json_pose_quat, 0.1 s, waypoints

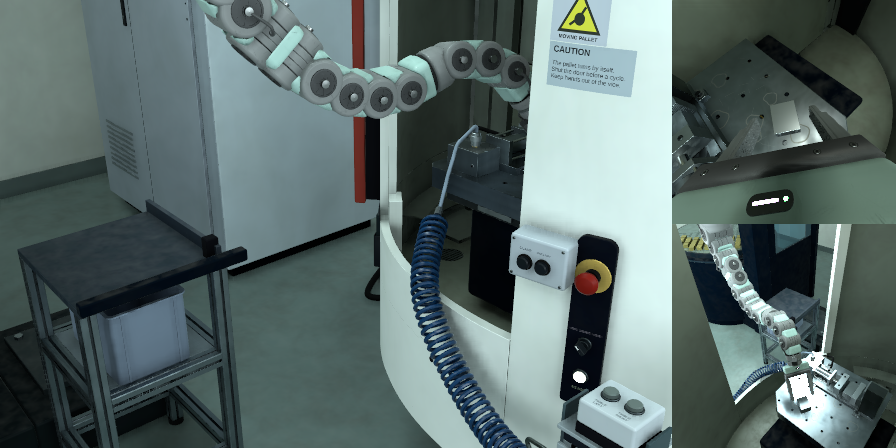R 836 -238 1046, 54 -34 -76, -53 -85 0, 84. Base. Camera -555 -1211 1644, 55 72 -42, 79 -61 -2
{"arm": {"position": [0.836, -0.238, 1.046], "rotation": [0.096, 0.903, -0.259, 0.329], "gripper": 0.084}, "base": [0.000, 0.000, 0.000]}

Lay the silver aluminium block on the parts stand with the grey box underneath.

{"arm": {"position": [0.840, -0.241, 1.041], "rotation": [0.095, 0.904, -0.257, 0.329], "gripper": 0.080}}
